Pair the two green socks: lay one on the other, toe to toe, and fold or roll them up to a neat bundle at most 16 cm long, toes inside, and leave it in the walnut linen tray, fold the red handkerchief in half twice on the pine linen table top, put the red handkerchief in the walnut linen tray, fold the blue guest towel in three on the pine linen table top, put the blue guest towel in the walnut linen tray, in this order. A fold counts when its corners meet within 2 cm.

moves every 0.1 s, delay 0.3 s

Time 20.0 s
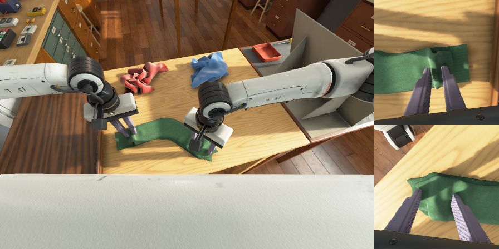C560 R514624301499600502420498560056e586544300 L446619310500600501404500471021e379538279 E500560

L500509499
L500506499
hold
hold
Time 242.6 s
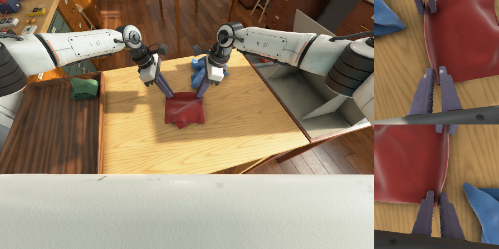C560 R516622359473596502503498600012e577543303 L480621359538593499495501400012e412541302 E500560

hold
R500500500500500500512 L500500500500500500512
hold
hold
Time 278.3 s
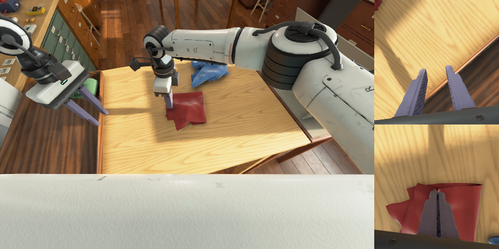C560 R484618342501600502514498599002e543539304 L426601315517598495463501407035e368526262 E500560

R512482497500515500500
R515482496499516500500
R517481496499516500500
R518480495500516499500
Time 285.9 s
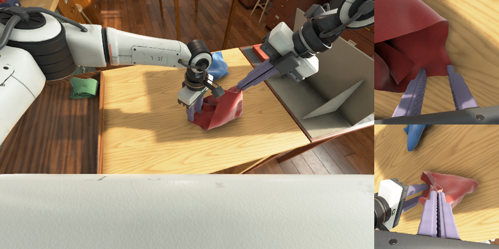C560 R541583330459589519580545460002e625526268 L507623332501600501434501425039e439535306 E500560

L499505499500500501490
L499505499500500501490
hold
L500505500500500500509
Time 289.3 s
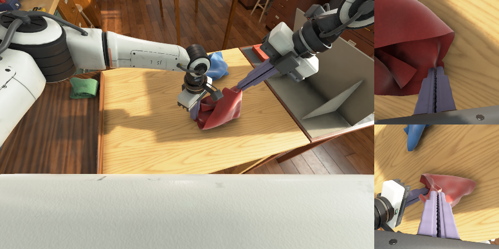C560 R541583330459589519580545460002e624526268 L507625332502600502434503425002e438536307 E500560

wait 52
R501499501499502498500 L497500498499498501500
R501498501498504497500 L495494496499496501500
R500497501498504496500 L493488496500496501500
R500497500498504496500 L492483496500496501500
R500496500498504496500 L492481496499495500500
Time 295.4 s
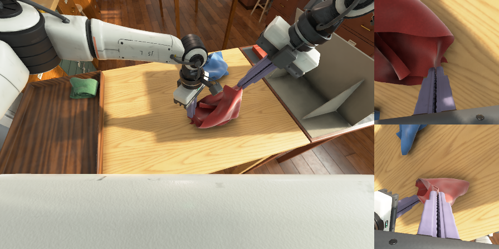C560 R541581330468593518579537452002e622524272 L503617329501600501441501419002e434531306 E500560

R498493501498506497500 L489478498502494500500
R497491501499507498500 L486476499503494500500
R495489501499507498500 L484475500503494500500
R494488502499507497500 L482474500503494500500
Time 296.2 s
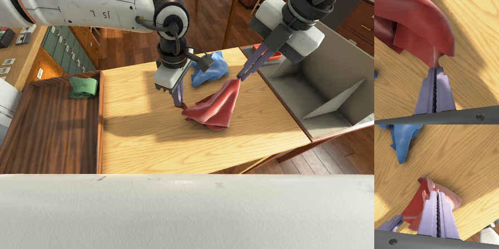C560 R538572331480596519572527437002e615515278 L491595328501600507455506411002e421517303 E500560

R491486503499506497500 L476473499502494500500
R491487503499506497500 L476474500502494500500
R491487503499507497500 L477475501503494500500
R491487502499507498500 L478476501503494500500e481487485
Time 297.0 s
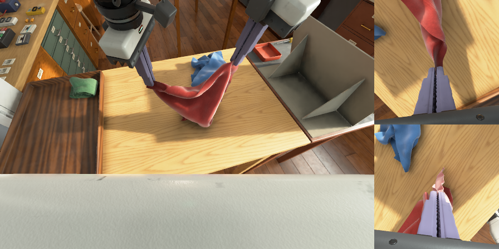C560 R529561334491598519560521422002e604506285 L472572328501599516471516406002e401506291 E500560

R483488509506505501500 L476479511506497499500
R482487510506506501500 L474480513506497499500
R481487511506506501500 L472480515506496499500
R481487511506505501500 L472480517506496499500
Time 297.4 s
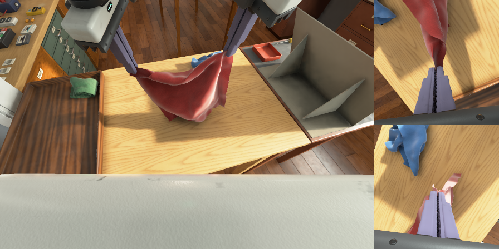C560 R523556337493596526552525419002e598502287 L461563332502597525477524406002e393504285 E500560

R481487511506505500500 L472482518506497499500
R481488512505506501500e479488503 L472483519507497500500e488500486
R481489512505506501500 L472484520507497500500
R483489512506505501500 L474484519506496499500
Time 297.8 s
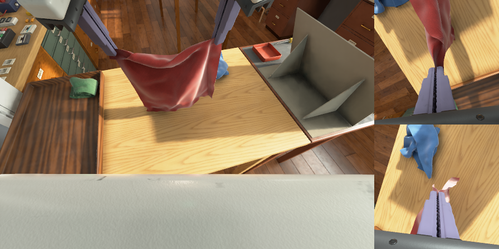C560 R515550342495594535545533417002e591498289 L450555338502594533483533407002e385504278 E500560

R484490512506505501500 L476485518506496499500
R485491510506505501500 L478486516507497499500
R485492508506505501500 L480487515507497499500
R488492507506506501500 L483489513507496499500
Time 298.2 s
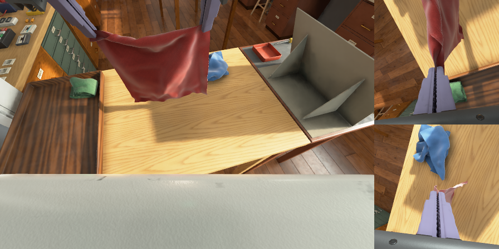C560 R507546347497591542538540416002e582493291 L438548346501591542488542410002e380505273 E500560

R491493506505505501500 L486492510506497499500
R495496503503503500500 L493495505504498499500
L498498502
hold
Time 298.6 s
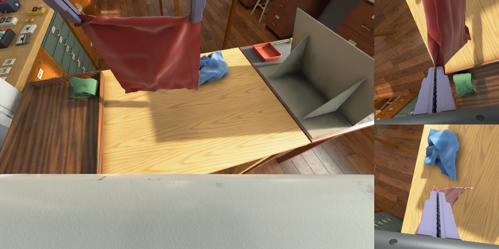C560 R501542351500587550530547417002e574491291 L430543352501586551493551414002e377507269 E500560

L500501500
hold
hold
hold
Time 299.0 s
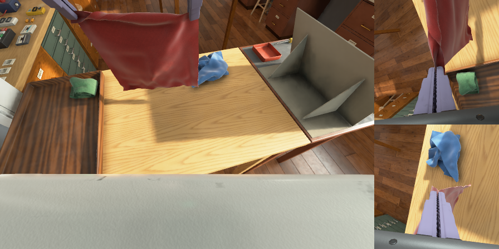C560 R500542351501586551529549418002e572490291 L428542353501585553494553415002e376508268 E500560

hold
hold
hold
hold
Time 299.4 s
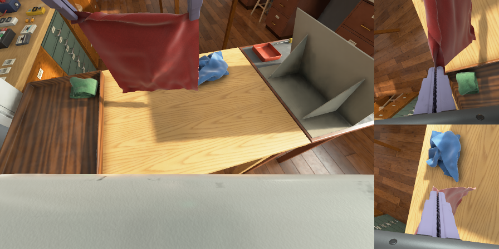C560 R500542351501586551529549418002e572490291 L428542353501585553494553415002e376508268 E500560

hold
hold
hold
hold
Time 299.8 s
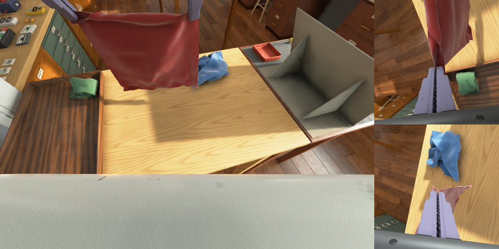C560 R500542351501586551529549418002e572490291 L428542353501585553494553415002e376508268 E500560

hold
hold
hold
hold
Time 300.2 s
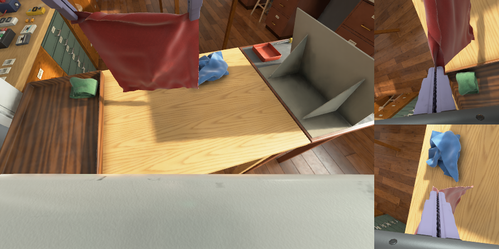C560 R500542351501586551529549418002e572490291 L428542353501585553494553415002e376508268 E500560

R498506507501499500500 L497503503501499500500
R495511514502498501500 L495507506502498500500
R492516519502498501500 L493510509502497500500
R491518521503498501500 L492511510502496500500
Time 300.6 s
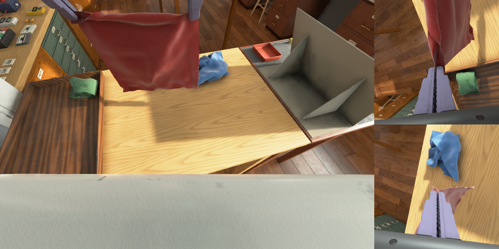C560 R500542351501586551529549418002e572490291 L428542353501585553495553415002e376508268 E500560

R490519521503497501500 L492512510503496500500
R491518519503497501500 L493513509503497500500
R493515515503497501500 L494512507502497500500
R495513510 L496510505502497500500e499500499
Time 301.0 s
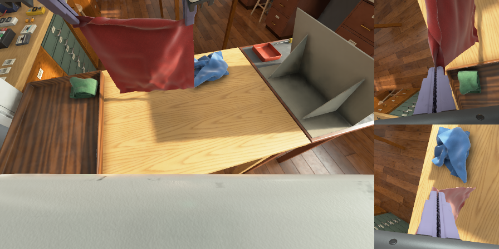C560 R497549360498584554531552420002e570494294 L425547357498583556499556417002e375509268 E500560

R498510503500498500500 L498508500501498500500
R500508497 L500507495499499500500
R502507492499499500500 L501508490498499500500
R503506489498499500500 L502507487498499500500
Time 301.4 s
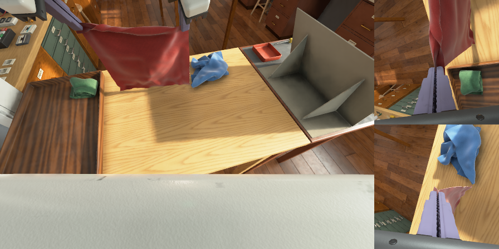C560 R494556365496583556533554423002e568499297 L423552360495581558502558419002e375511268 E500560

R502506487497499499500 L502506485497499500500
R502506486497499499500 L502506483
R502506486497499499500 L502506482498499499500
R502507485497499499500 L503507482497500499500
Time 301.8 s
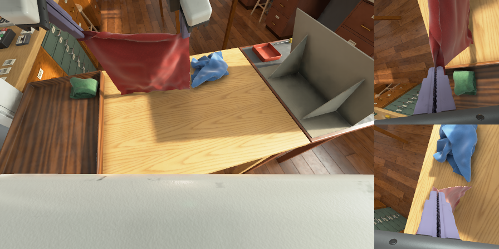C560 R495559362495584554535552422002e570500297 L424555355494583556503556417002e374512267 E500560

R502510484496499499500 L503510482495500500500
R503514483495498499500 L503514481494500500500
R504516481494498498500 L503516479494500499500
R504517479494498498500e504501499 L504517476494500499500
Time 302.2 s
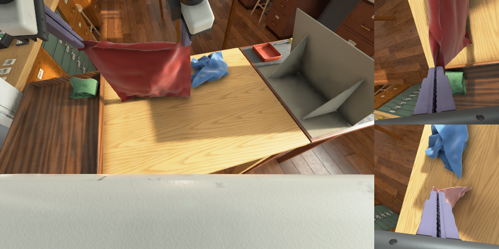C560 R496562355495586551537548421002e572500297 L425558348495585552504553415002e372513264 E500560

R503518478494498498500 L503517476494500499500
R503518478494498498500 L503518476494500500500
R502519478494498499500 L504520476494500500500e497502495
R502520478494498499500 L504522476494500499500
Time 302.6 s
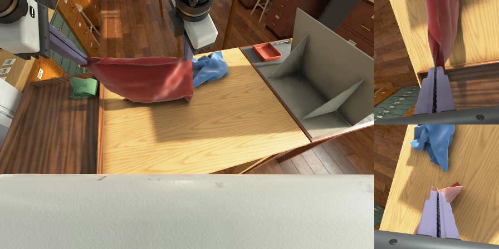C560 R497569347496590543541541418002e574501297 L426565338496589545505545411002e370515262 E500560

R503520478494498498500 L504521477494500499500
R503520479494498498500 L504521478494500499500
R503521479494498499500 L503523478494500499500
R504522478495498499500 L502525477494500500500
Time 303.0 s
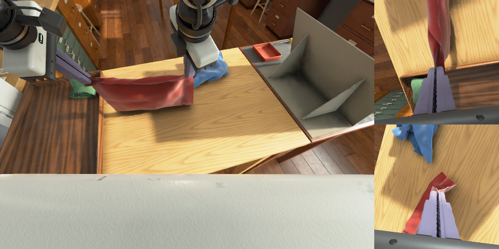C560 R498577337497594535544533416002e575503298 L428573328496593537505537407002e368517260 E500560

R504523478495498499500 L502525476494500500500
R503524479494498499500 L502524476494500499500
R503524479494498498500 L503525476494500499500
R503523479494497498500 L503525476494500499500
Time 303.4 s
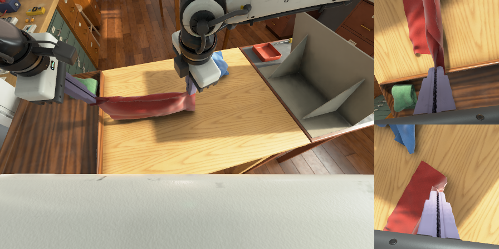C560 R500586328498596528547525416002e576506299 L429583318497596529505529405002e367520258 E500560

R503522480494497499500 L503524477494500499500e498504497
R503522481495498499500 L503524477494500500500
R503522481495498499500 L503524478495500500500
R503523480495498499500 L503525478495500499500
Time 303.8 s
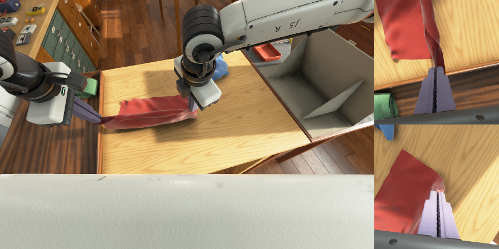C560 R501596319499598519551517415002e576511300 L430594308498598521506521402002e366524256 E500560

R503524479495498499500e498510502 L502526480496500499500
R503524479495498500500 L502527480496500499500e500507500
R502523480495498500500 L502526480495500500500
R502523481496498499500 L503525480495500500500
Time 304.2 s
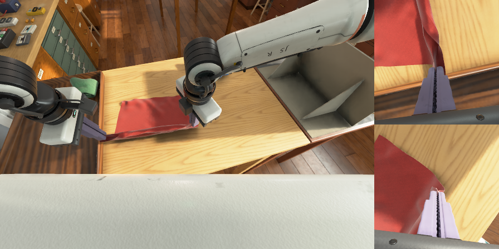C560 R502606310500599512553510416002e576516302 L431605299499599513506513401002e365527256 E500560

R502523482496498499500 L502524481495500499500
R502520484495499499500 L502521483495500499500
R502516486495499499500 L502518486495500499500
R501512490496498500500 L502515489496500499500
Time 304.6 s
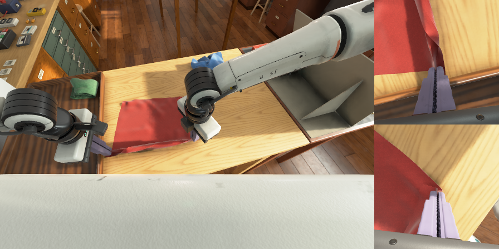C560 R503618302500600505556504417002e575522303 L432618290499600506506506400002e366531257 E500560

R501507494 L500508493
R500503498499500500500 L500502497499500500500
hold
R500500500
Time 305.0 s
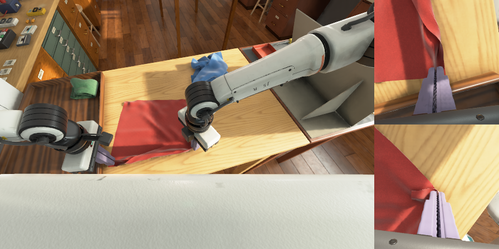C560 R504624296501600499558498418002e574527304 L433625285500600500506500400002e366533258 E500560

hold
R500499500500500500510 L500500500500500500510
L500500501
L499499501
hold
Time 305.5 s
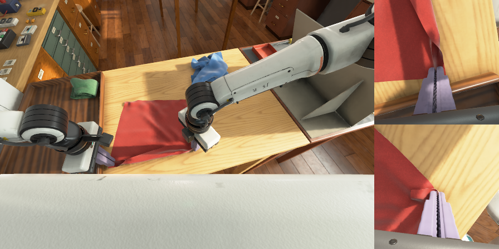C560 R504624296501600498558498418002e574528304 L433625284500600500506500400002e366534258 E500560

hold
hold
hold
hold
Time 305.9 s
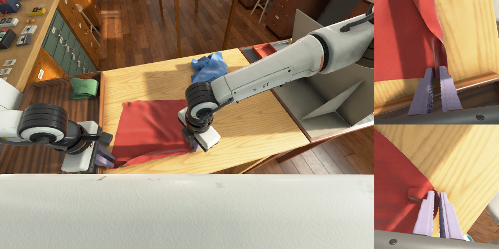C560 R504624296501600498558498418012e574528304 L432625284500600499506499400012e366534258 E500560

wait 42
R500500500500500500512 L500500500500500500512
hold
R500499500 L501499500
hold
hold
hold
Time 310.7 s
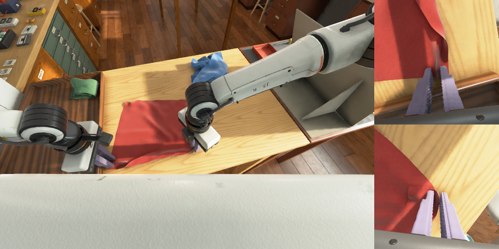C560 R504624296501600498558498418012e574528304 L432625284500600500506500400024e366534258 E500560

R501500500500500500512 L500500501500500500512
hold
R500500500
L500499500
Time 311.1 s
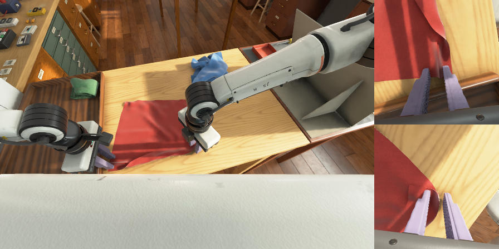C560 R504624296501600498558498418034e574527304 L433625284500600499506500400034e366533258 E500560

R499499500500499500500
R500495500500494500500 L500495500
R500491501500489500500 L499490500
R500485501500487500500 L499484499
R500481501500487500500 L499481499
